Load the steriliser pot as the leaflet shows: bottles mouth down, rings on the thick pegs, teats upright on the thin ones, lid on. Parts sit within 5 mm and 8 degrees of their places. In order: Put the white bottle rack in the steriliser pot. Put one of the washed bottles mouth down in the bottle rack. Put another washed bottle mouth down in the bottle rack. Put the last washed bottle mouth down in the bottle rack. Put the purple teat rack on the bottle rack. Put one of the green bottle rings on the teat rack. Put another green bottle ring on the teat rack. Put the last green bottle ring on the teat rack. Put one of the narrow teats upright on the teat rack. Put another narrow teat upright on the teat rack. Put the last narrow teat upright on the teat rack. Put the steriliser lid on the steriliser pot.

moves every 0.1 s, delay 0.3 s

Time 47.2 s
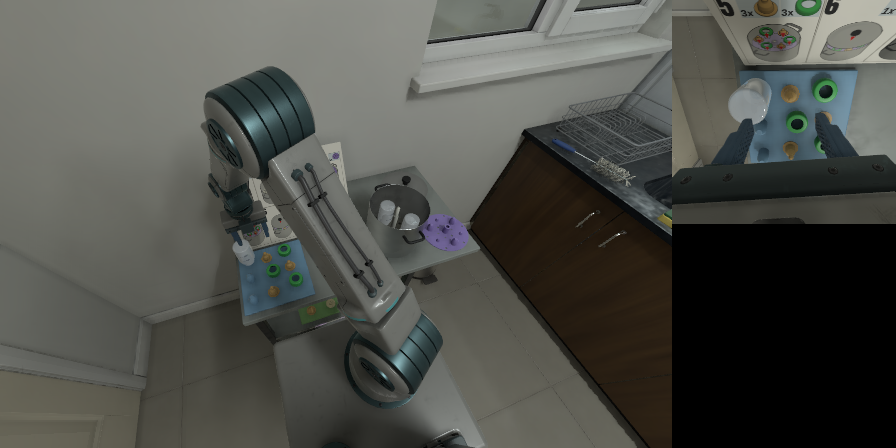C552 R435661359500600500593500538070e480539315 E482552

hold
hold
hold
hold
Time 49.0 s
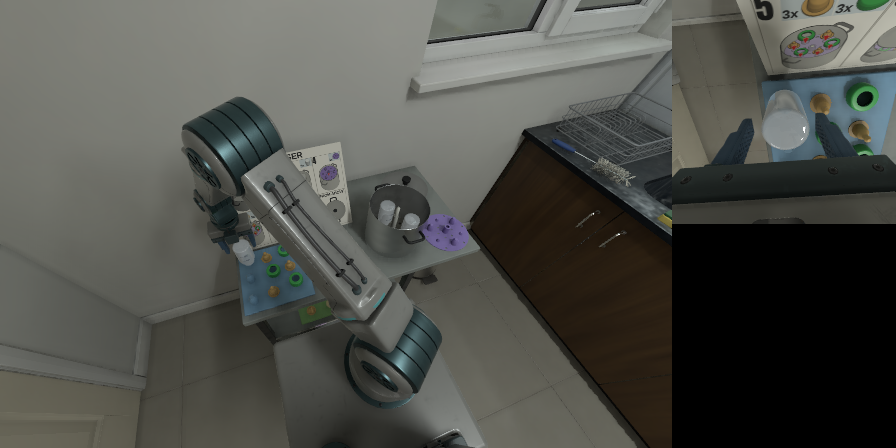C552 R426672357500600500595500532070e468548317 E482552

hold
R501499500
hold
R500498500
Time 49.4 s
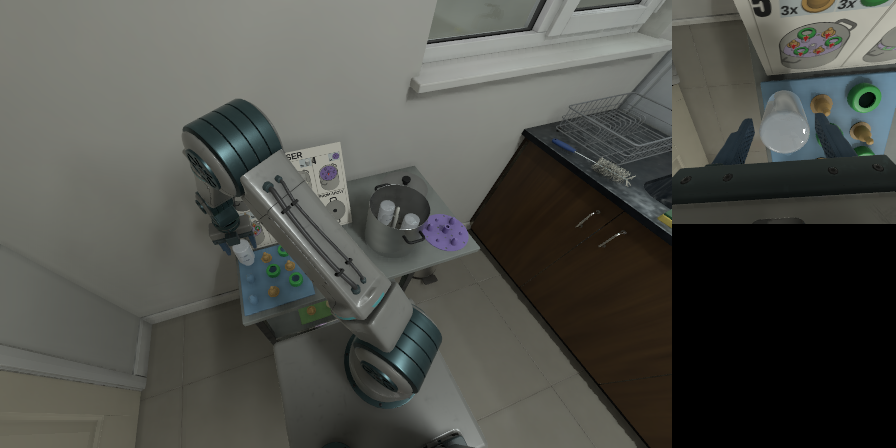C552 R426673357500600500595501532051e469548317 E482552

R500490501
R501478501
R502466500
R502459499
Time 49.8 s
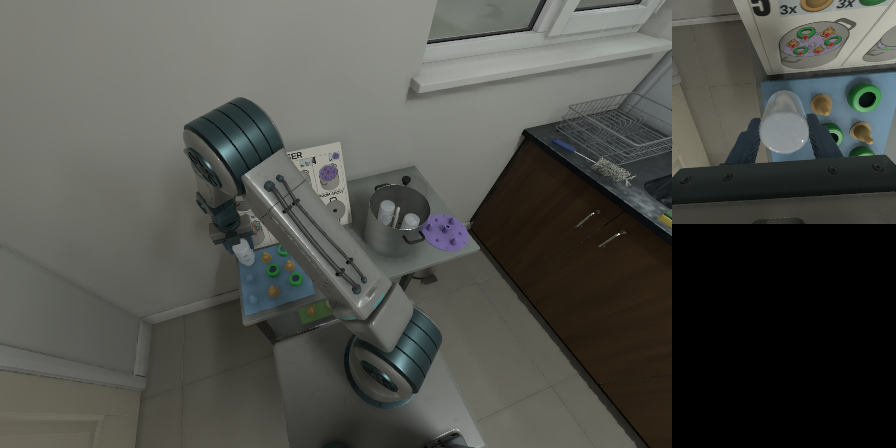C552 R426672357499600500595501532051e469548317 E482552

R501465498
R500477499500500499500
R500490500
R500497500
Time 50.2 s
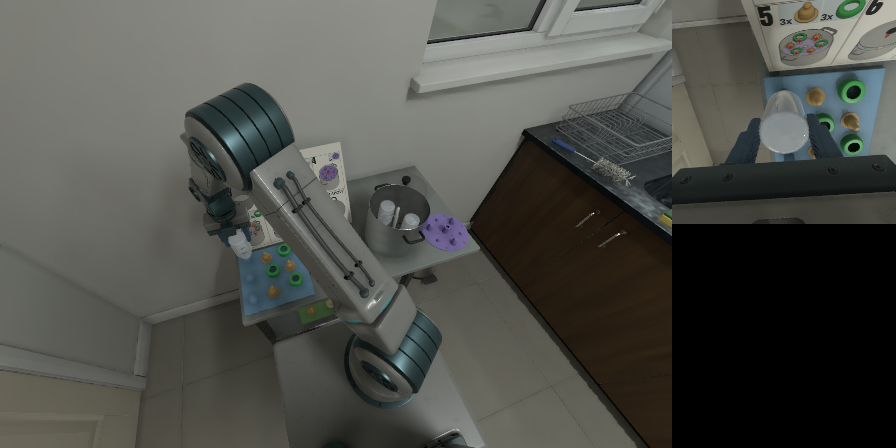C552 R426660357499600500595501532051e474541313 E482552

hold
hold
R511496502500503500500
R525492504500507500500
R539486507500510501500
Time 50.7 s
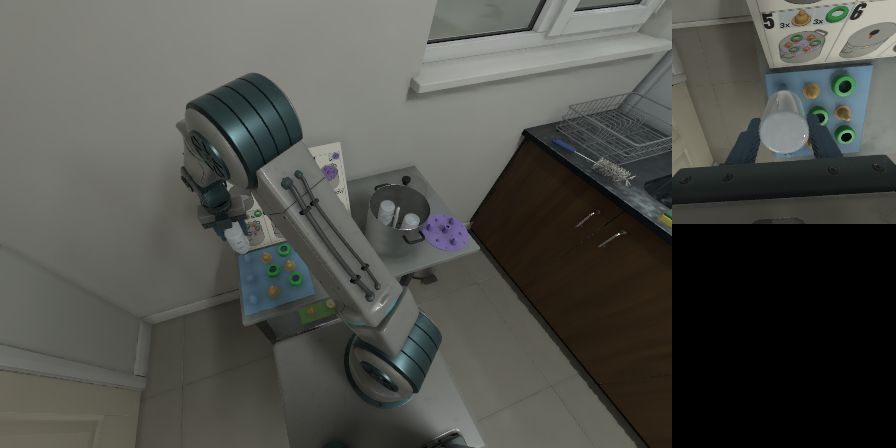C552 R427653357500600500595500532051e476539311 E482552

R549483509500512500500
R554482509500514500500
R556483509500514500500
R555483509499514499500
